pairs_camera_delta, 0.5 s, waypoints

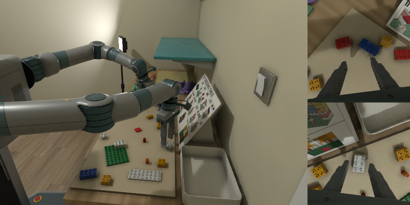R 64 174 902, -2 90 43, -56 35 -75, 52. L -12 -17 1243, 28 73 63, 66 33 -68, 61. Base. Camera 1384, 2 -90 -44

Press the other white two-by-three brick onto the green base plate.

R: position x=+0 y=+0 z=+0 rotation rx=+0.0 ry=+0.1 rz=-0.1 | L: position x=+33 y=-21 z=+89 rotation rx=+6.2 ry=-1.8 rz=-7.7 | base forward=+0 left=+0 turn_left=+0.0
